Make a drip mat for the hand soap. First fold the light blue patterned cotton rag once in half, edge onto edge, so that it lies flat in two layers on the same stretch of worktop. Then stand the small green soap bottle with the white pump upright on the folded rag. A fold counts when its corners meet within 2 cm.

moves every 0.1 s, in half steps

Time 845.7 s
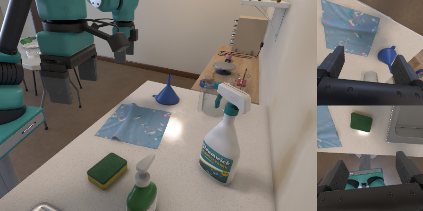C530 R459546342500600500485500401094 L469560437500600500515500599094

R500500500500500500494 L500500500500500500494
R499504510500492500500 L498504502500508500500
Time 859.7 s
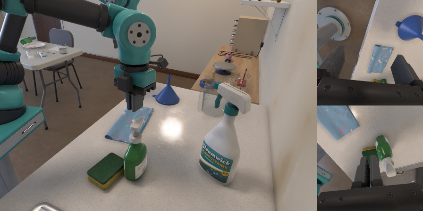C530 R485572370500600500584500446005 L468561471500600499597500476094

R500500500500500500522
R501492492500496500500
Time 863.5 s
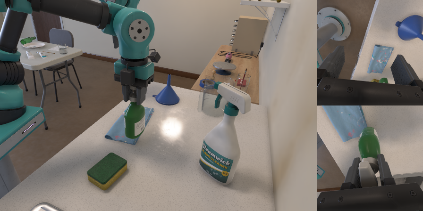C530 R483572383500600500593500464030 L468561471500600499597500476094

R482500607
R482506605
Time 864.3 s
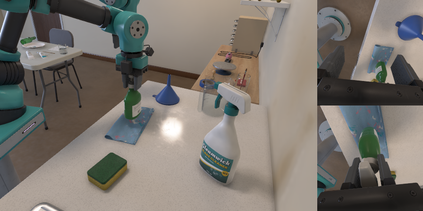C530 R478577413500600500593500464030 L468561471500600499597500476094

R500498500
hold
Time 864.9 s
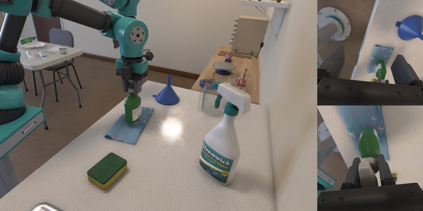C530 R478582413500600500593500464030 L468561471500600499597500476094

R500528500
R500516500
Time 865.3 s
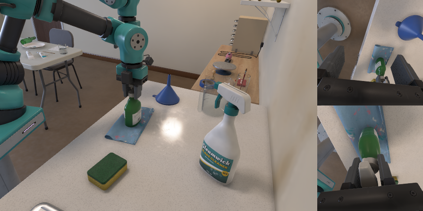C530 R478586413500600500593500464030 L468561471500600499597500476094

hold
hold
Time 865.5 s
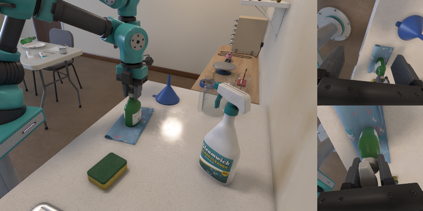C530 R478586413500600500593500464030 L468561471500600499597500476094

R500502500500500500528
hold
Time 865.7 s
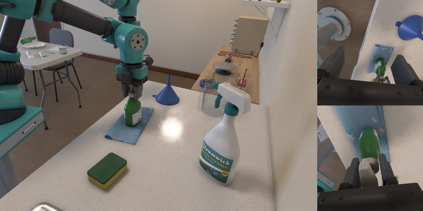C530 R478586413500600500593500464040 L468561471500600499597500476094

hold
hold
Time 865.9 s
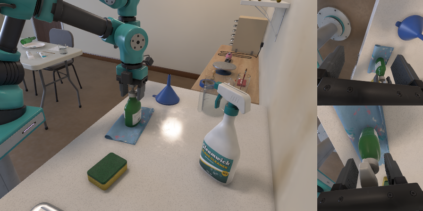C530 R478586413500600500593500464058 L468561471500600499597500476094

hold
hold
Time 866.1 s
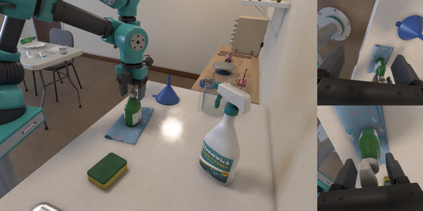C530 R478586413500600500593500464058 L468561471500600499597500476094

R500488500500500500512
R500468500
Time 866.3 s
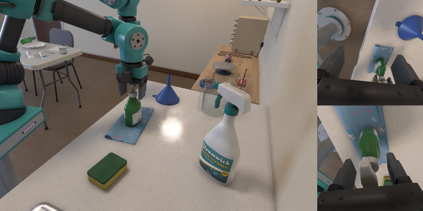C530 R478584413500600500593500464067 L468561471500600499597500476094

R496446498500500500520
R489428493
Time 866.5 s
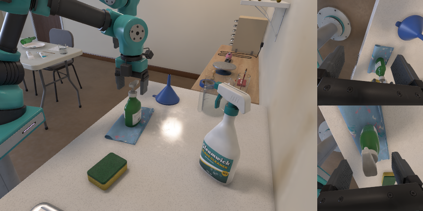C530 R478578412500600500593500464083 L468561471500600499597500476094

R476422483500500500515
R459430471
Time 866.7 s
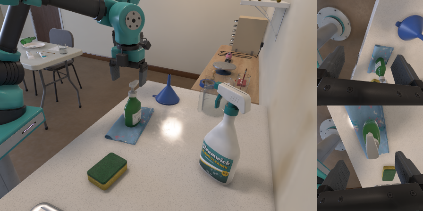C530 R474569410500600500593500464094 L468561471500600499597500476094

R444446462
R435460455
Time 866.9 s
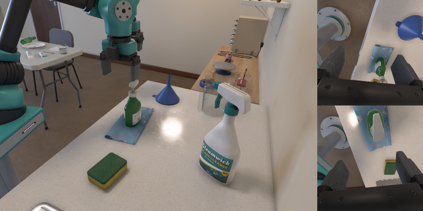C530 R470565407500600500593500464094 L468561472500600499597500476094

R435472455
R438482459
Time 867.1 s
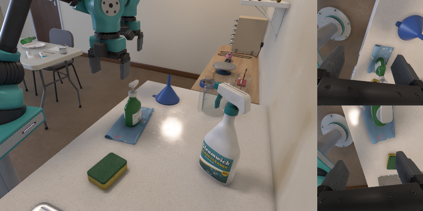C530 R461561401500600500593500464094 L468561472500600499597500476094

R446490464
R459492471
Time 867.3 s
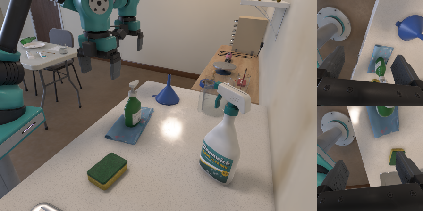C530 R455560397500600500593500464094 L468561471500600499597500476094

R476496483
hold
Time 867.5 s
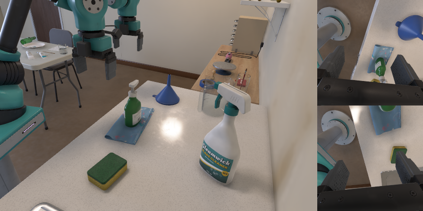C530 R453560396500600500593500464094 L468561471500600499597500476094

hold
hold
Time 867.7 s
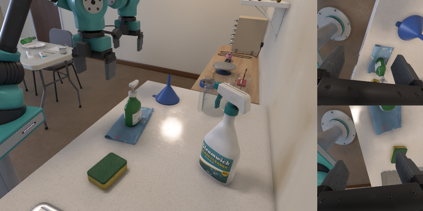C530 R453560396500600500593500464094 L468561471500600499597500476094

hold
hold
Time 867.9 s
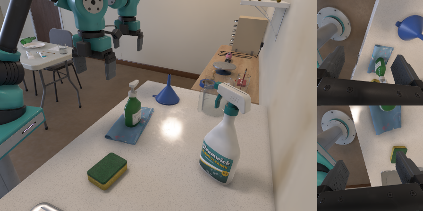C530 R453560396500600500593500464094 L468561471500600499597500476094

hold
hold
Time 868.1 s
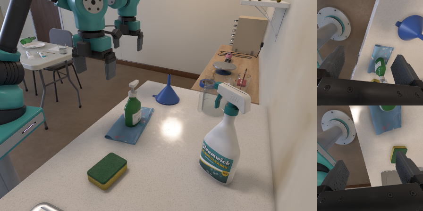C530 R453560396500600500593500464094 L468561471500600499597500476094

hold
hold
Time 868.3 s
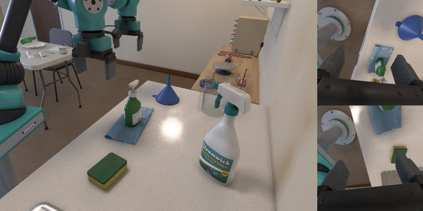C530 R453560396500600500593500464094 L468561471500600499597500476094

hold
hold
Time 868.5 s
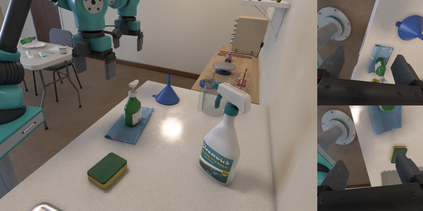C530 R453560396500600500593500464094 L468561471500600499597500476094

hold
hold
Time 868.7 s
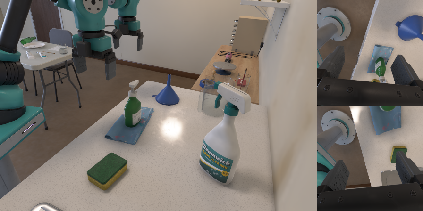C530 R453560396500600500593500464094 L468561471500600499597500476094

hold
hold
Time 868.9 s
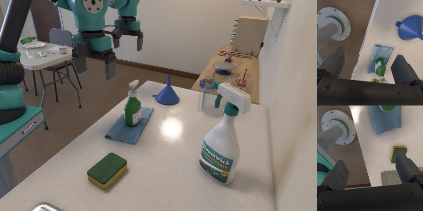C530 R453560396500600500593500464094 L468561471500600499597500476094

done
